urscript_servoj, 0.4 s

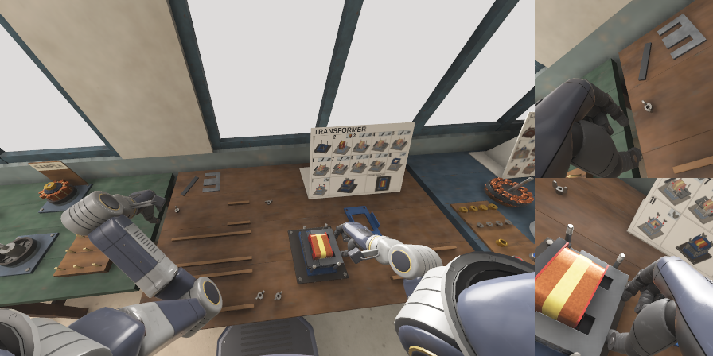R joints -31 -42 49 130 45 -61 -4, 302 -270 861, 1 19 -98, 100 0 1, 24, tips 14 19 124, 15 74 126, 6 43 74, -10 41 66, -21 39 59. L joints -23 23 54 118 -3 -97 -28, 437 319 932, -1 0 -100, -99 -15 0, 17, tips 15 -24 124, 15 -69 125, 7 -43 74, -10 -40 66, -21 -39 59. Torso joints 594. Base. Camera 109 -9 1455, 65 -7 -76, -10 -99 0
servoj([-0.5410, -0.7406, 0.8635, 2.2605, 0.7785, -1.0637, -0.0736]) # right
rq_move(190) # right
set_thumb([0.014, 0.019, 0.124]) # right
set_index([0.015, 0.074, 0.126]) # right
set_middle([0.006, 0.043, 0.074]) # right
set_ring([-0.010, 0.041, 0.066]) # right
set_little([-0.021, 0.039, 0.059]) # right
servoj([-0.3981, 0.4029, 0.9502, 2.0568, -0.0603, -1.7009, -0.4860]) # left
rq_move(210) # left
set_thumb([0.015, -0.024, 0.124]) # left
set_index([0.015, -0.069, 0.125]) # left
set_middle([0.007, -0.043, 0.074]) # left
set_ring([-0.010, -0.040, 0.066]) # left
set_little([-0.021, -0.039, 0.059]) # left
set_torso([0.594])
set_base([0.000, 0.000, 0.0000])

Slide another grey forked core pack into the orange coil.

servoj([-0.5296, -0.7337, 0.8181, 2.2744, 0.7337, -1.0579, -0.0447]) # right
set_thumb([0.015, 0.019, 0.125]) # right
set_index([0.015, 0.073, 0.126]) # right
set_middle([0.006, 0.044, 0.074]) # right
set_middle([0.006, -0.043, 0.074]) # left
set_ring([-0.010, -0.040, 0.065]) # left
